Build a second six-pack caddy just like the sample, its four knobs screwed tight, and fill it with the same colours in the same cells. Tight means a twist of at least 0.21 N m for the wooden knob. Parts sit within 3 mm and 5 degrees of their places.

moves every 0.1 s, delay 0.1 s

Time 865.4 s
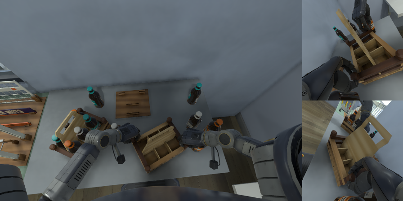C560 R542685294499600500406499535019t515527624i523559625m506562625r490543556l478542551e615592243 L476685301501600500420500439019t515471625i525437626m506437625r490457556l478458551e420623219 E494560

Rt502511497i499494498m500493497
Rt501504499i500498499m500498499
Rt500499500i500501500m500501500
Rt500498500i500502500m500502500
Rt500497500i499503500m500503500
Rt500496500i500504500m500504500
Rt500494500i500512500m500510500r500500503l500498504
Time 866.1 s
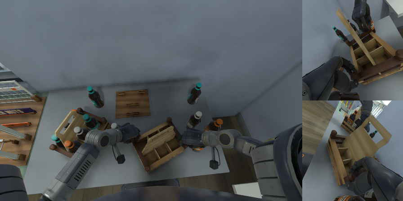C560 R543685294499600500406499535026t515524624i523564625m506566625r490543556l478542551e615592243 L476685301500600500420500439019t515471625i525437626m506437625r490457556l478458551e420623219 E494560

R499499499t500496500m500508500r500499504l500499503
Rt500498500i500507500m500505500r500498507l501498506
Ri500501500r500499504l500500503 Lt501490497i498510496m500503499
R499500499500497500500r500501503l500500503 Lt501488497i498511496m500504499
R499500499500483499500r500500502l500500502 Lt502486496i497512496
